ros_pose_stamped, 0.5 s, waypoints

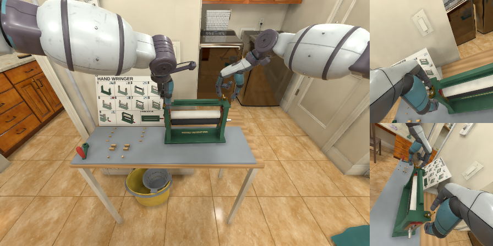R 849 -256 260, 0 1 -100, 48 88 0, 24, tips 21 27 153, 22 89 154, 9 54 93. L 804 31 257, 0 0 -100, -97 -22 0, 24, tips 21 -28 153, 22 -89 155, 9 -55 92. Base. Head -4 38. Camera 219 -7 593, 79 -6 -62, -8 -100 0
right_pose: {position: {x: 0.8487, y: -0.2563, z: 0.2604}, orientation: {x: -0.247, y: -0.969, z: -0.003, w: 0.002}}
right_gripper: {position: 0.0238}
right_thumb: {thumb_x: 0.0213, thumb_y: 0.0273, thumb_z: 0.1528}
right_index: {index_x: 0.0221, index_y: 0.0890, index_z: 0.1544}
right_middle: {middle_x: 0.0089, middle_y: 0.0541, middle_z: 0.0926}
left_pose: {position: {x: 0.8039, y: 0.0306, z: 0.2574}, orientation: {x: 0.782, y: -0.623, z: 0.001, w: 0.001}}
left_gripper: {position: 0.0242}
left_thumb: {thumb_x: 0.0214, thumb_y: -0.0276, thumb_z: 0.1531}
left_index: {index_x: 0.0219, index_y: -0.0895, index_z: 0.1549}
left_middle: {middle_x: 0.0087, middle_y: -0.0549, middle_z: 0.0925}
base: {forward: 0.0000, left: 0.0000, turn_left: 0.000}
head: {pan: -0.076, tilt: 0.664}

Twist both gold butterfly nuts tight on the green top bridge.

right_pose: {position: {x: 0.8479, y: -0.2476, z: 0.2596}, orientation: {x: -0.247, y: -0.969, z: -0.002, w: 0.001}}
right_thumb: {thumb_x: 0.0214, thumb_y: 0.0279, thumb_z: 0.1527}
right_index: {index_x: 0.0220, index_y: 0.0880, index_z: 0.1544}
right_middle: {middle_x: 0.0088, middle_y: 0.0541, middle_z: 0.0927}
left_pose: {position: {x: 0.8100, y: 0.0350, z: 0.2564}, orientation: {x: 0.782, y: -0.623, z: 0.002, w: 0.001}}
left_gripper: {position: 0.0239}
left_thumb: {thumb_x: 0.0219, thumb_y: -0.0279, thumb_z: 0.1531}
left_index: {index_x: 0.0214, index_y: -0.0892, index_z: 0.1548}
base: {forward: 0.0001, left: 0.0000, turn_left: 0.000}
